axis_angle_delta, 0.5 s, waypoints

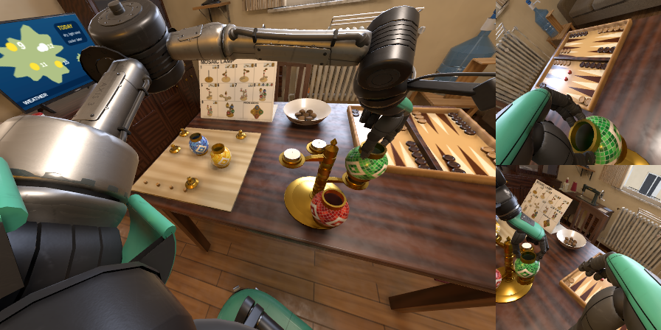R 512 -229 346, -10 37 -92, 73 66 19, 96, tips 15 -12 123, 21 106 124, 4 106 125, -13 107 122, -28 104 102. L 522 8 218, 0 0 -100, -95 31 0, 40, tips 14 -16 124, 24 -72 125, 6 -71 125, -10 -43 56, -22 -42 51. Base. Head 35 37. Camera 153 50 477, 52 46 -72, 57 -81 -11

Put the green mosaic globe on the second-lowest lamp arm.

right position: 0.0 0.1 0.0; thumb: 0.0 0.0 0.0
left position: 0.0 0.0 -1.7; rotation: 0.13 0.18 -0.97 0.5; gripper: 2.6; thumb: 0.1 -2.6 -0.6; index: -0.1 1.3 -0.3; middle: 0.1 1.2 -0.4; ring: 0.1 0.1 0.1; little: 0.1 0.1 0.1
base: 0.0 0.0 0.0
